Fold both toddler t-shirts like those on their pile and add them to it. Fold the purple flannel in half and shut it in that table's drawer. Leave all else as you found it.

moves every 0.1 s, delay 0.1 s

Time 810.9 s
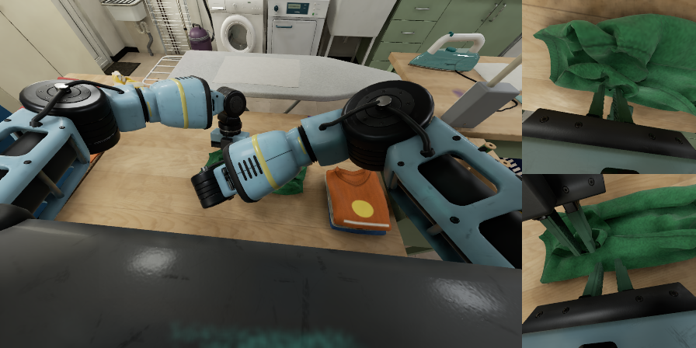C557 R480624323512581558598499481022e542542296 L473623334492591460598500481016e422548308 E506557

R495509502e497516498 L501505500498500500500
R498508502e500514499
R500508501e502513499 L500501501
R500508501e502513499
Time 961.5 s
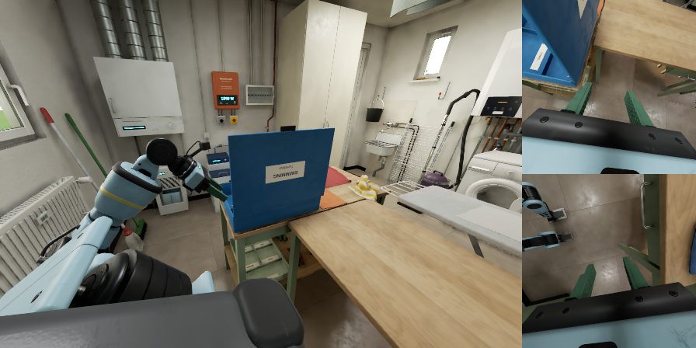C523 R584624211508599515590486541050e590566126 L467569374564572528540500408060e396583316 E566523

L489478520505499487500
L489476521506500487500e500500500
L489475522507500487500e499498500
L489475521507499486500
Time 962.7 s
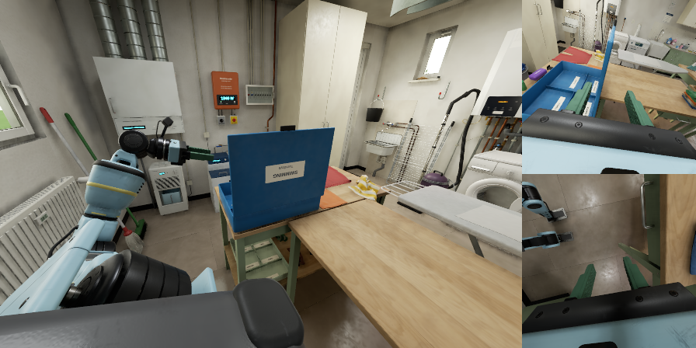C523 R584624210508599515590486541050e590565126 L456544394588526540541500409060e398584319 E566523

hold
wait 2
L505500503
L510500506
L514500509
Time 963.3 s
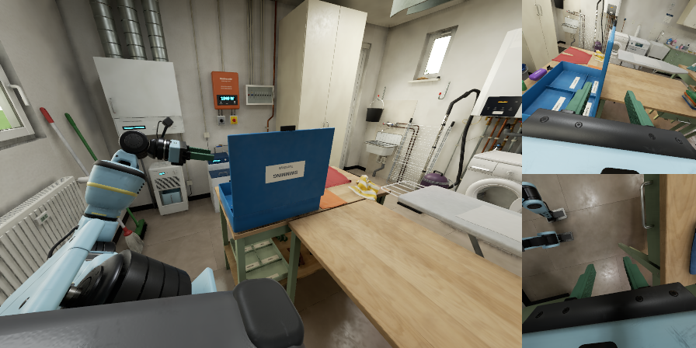C523 R584624210508599515590486541050e590565126 L456544395588526540541500409060e398584319 E566523

L516500510e500492505
L516500510e497488503
L515500509e498489504
L514500508e501493506
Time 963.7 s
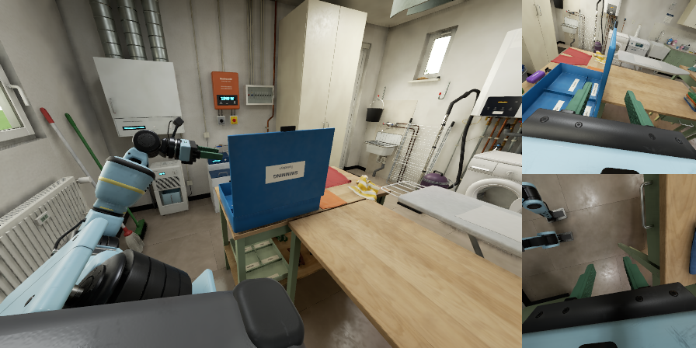C523 R584624211508599515590486541050e590566126 L463544399588526540541499409060e399581321 E566523

L513500507e503497506
L513501507e504499506
L514501506
L513500505
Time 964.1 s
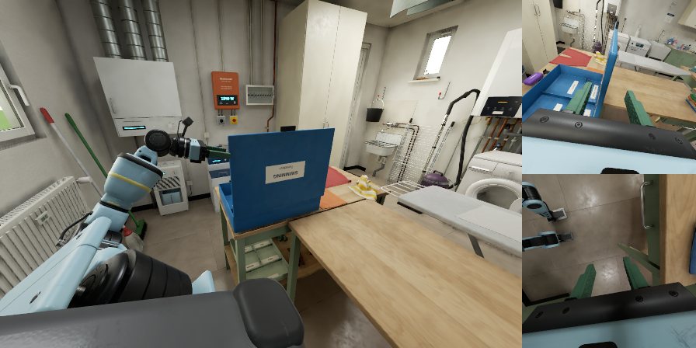C523 R584624211508599515590486541050e590566126 L469544402588526540541500409060e400579324 E566523

L512500504
L510500504
L508500503
L504500501
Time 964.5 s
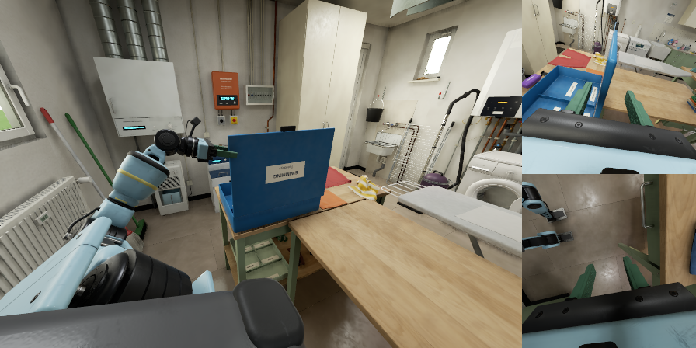C523 R584624211508599515590486541050e590566126 L474544404588526540541500409060e401577327 E566523

hold
hold
hold
L501500498
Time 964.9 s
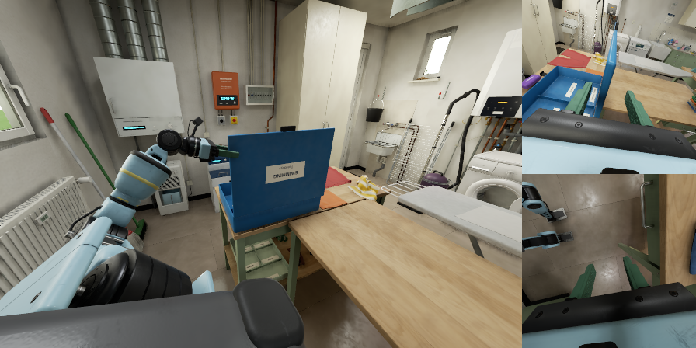C523 R584624211508599515590486541050e590566126 L475544404588526540541500409060e401577327 E566523

L502501495
L503501493
L504500492
L504500492
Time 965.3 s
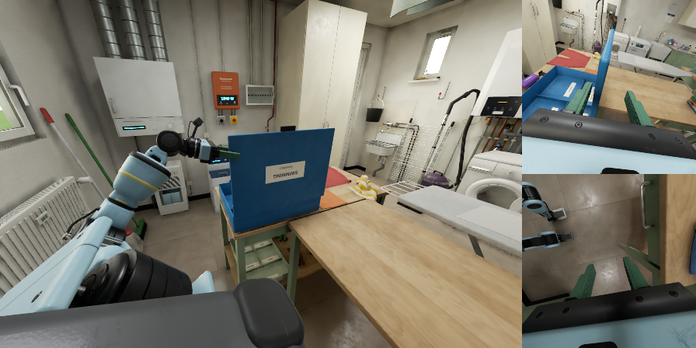C523 R584624211508599515590486541050e590566126 L476545402588526540541499409060e401577326 E566523

L503500493
L503501494
L504501493
L504501493
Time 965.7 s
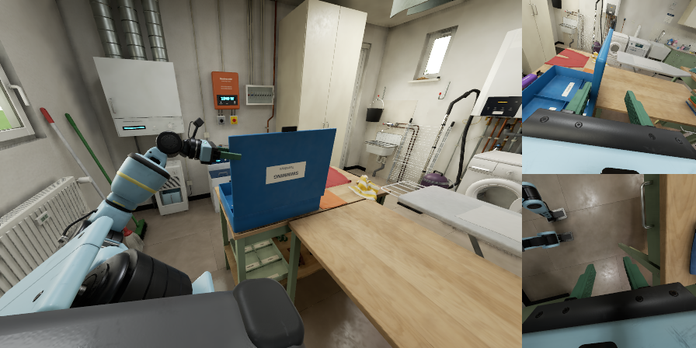C523 R584624211508599515590486541050e590566126 L478545399588526540541500409060e400578325 E566523

L503501492
L503501492
L503501492
L503500493e500504498
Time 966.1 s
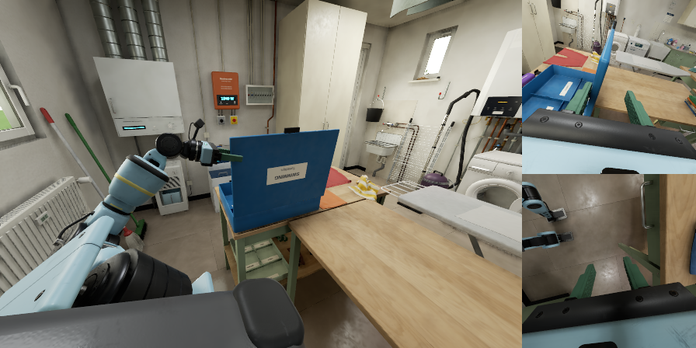C523 R584624211508599515590486541050e590566126 L479545396588526540541500409060e399578323 E566523

L503500493
L503501494
L503501494
L503500495
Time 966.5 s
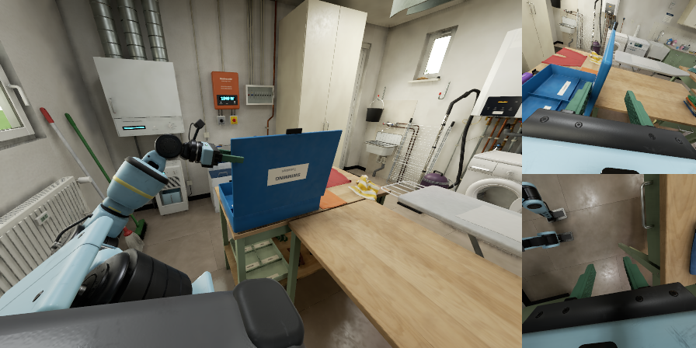C523 R584624211508599515590486541050e590565126 L481545393588526540541499409060e398579322 E566523

L502500495
L502501496
L502501496
hold
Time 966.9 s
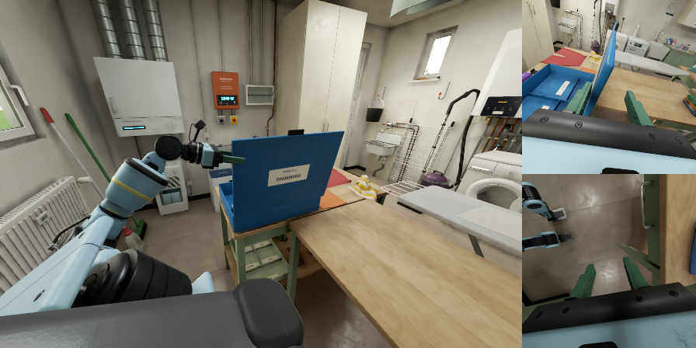C523 R584624211508599515590486541050e590565126 L482546391588526540541500409060e398580321 E566523

hold
L498500503
L495499505
L494499506
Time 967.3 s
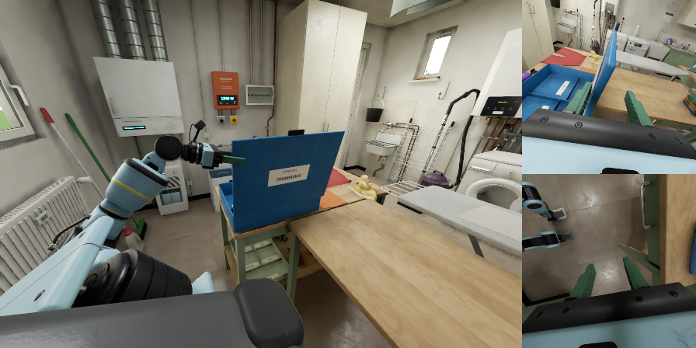C523 R584624211508599515590486541050e590565126 L481546391588526540541500409060e398580321 E566523

L493500504
L489500500500500501500
L484500495
L478500491499499502500e496505490
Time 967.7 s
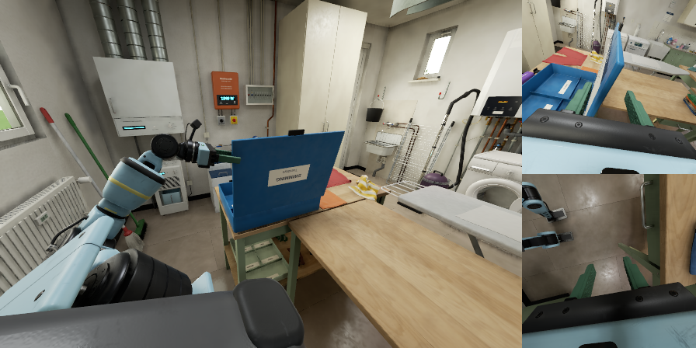C523 R584624210508599515590486541050e590565126 L477545392588527540541500409060e397580320 E566523

L474500488
L472501487499500502500
L474502487
L479501490
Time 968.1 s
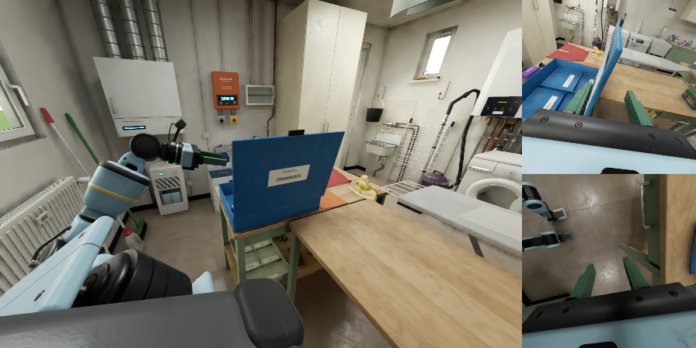C523 R584624211508599515590486541050e590566126 L466546387587529540542500409060e395582315 E566523

L485501491499500502500
L493505492496500508500
L500511490494500513500
L505519485493500515500
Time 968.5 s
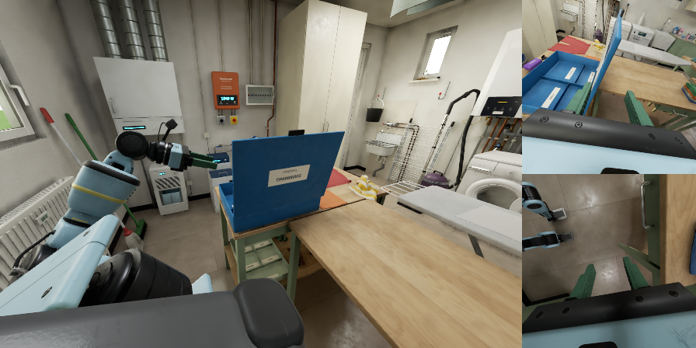C523 R584624211508599515590486541050e590566126 L461548383584538539542499409060e392581310 E566523

L508528480493500515500e494491493
L510533475493501515500
L512535473493501516500
L514536472493500516500
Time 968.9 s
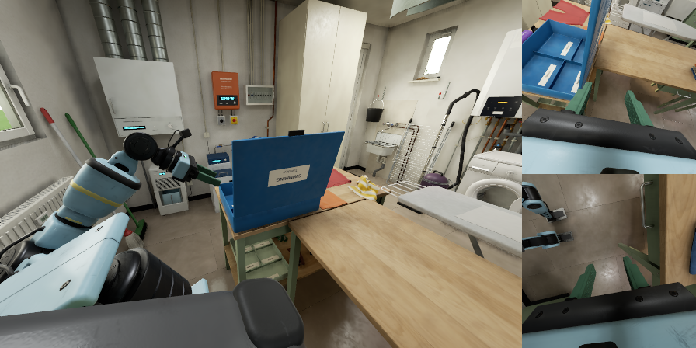C523 R584624211508599515590486541050e590566126 L465560373573560533541499409060e389576307 E566523

L515536473493500515500
L516533475494501514500e497487502
L518530478494502514500e500486510
L522529479494503513500e503483517
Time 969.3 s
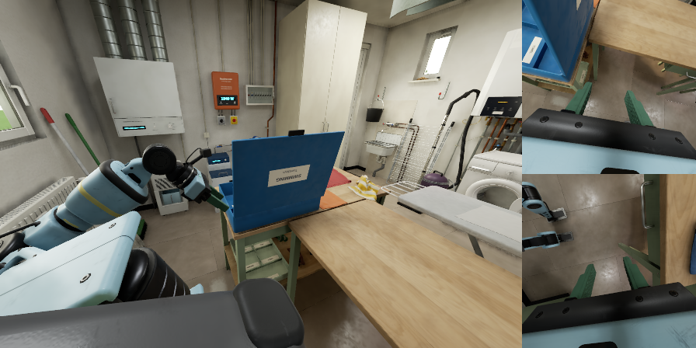C523 R584624211508599515590486541050e590566126 L471575362558577526541500409060e387570305 E566523

L526528480495503513500e507480525
L529527480495503513500e514478534
L531527481495503513500e520480541
L531526482495503512500e527481544
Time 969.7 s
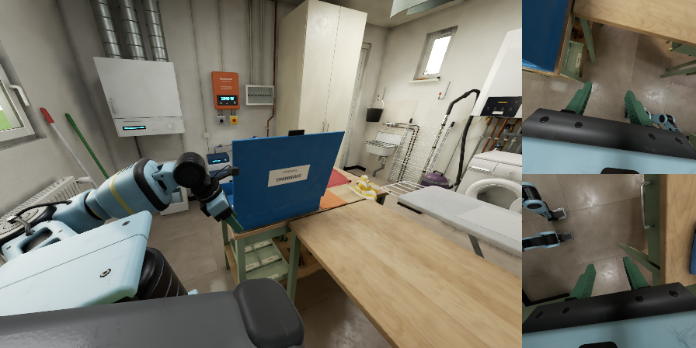C523 R584624210508599515590486541050e590565126 L483587354542589517537500407060e390561315 E566523

L530525483495503512500e531483545
L528524481495503511500e534488542
L528522479496503510500e538490540
L529522477497503509500e544494539
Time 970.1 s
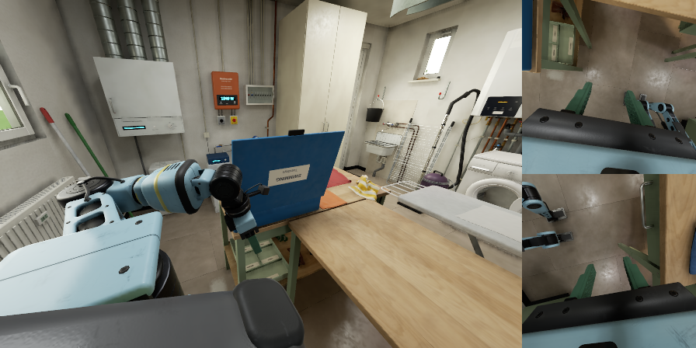C523 R584624210508599515590486541050e590565126 L496598345526596509533500406060e403554334 E566523

L531522475498503507500e547497536
L530521475498504506500
L527518476498504506500
L523513481498503505500
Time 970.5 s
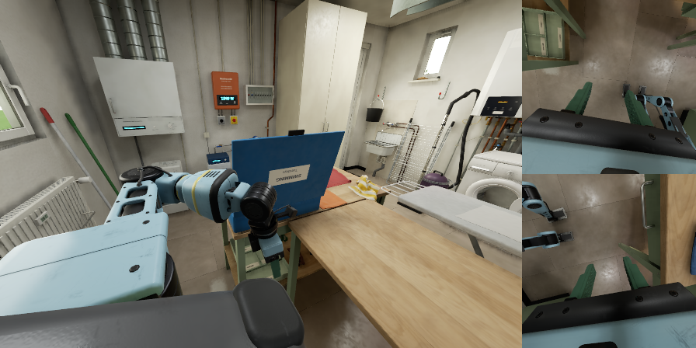C523 R584624210508599515590486541050e590566126 L509607335516599504528500404060e423553350 E566523

L519511486498502505500
L511507492
hold
hold
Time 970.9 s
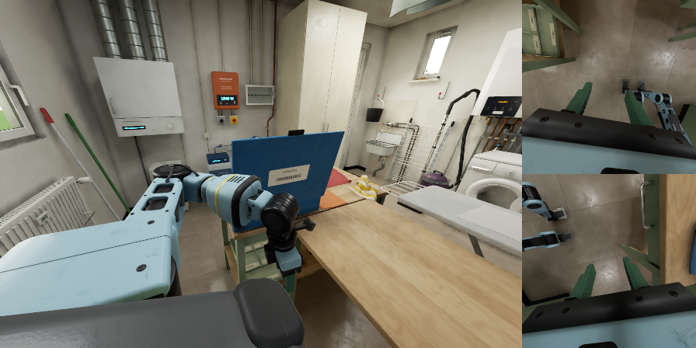C523 R584624211508599515590486541050e589566126 L516612330510599502526500403060e438553357 E566523

hold
E498501
E485505
E460515
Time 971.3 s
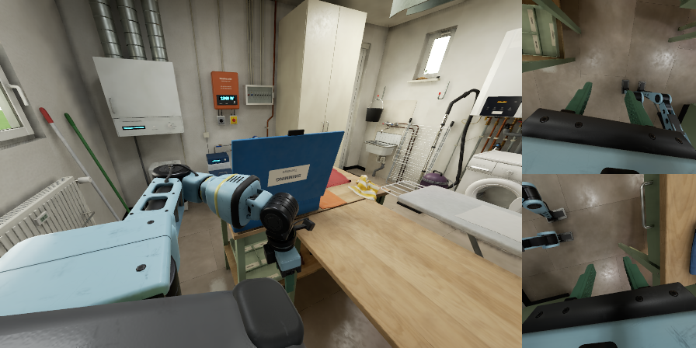C523 R584624211508599515590486542050e590565127 L515611330510599502526499404060e438553357 E566523

E428526
E397538
E371548
E354554
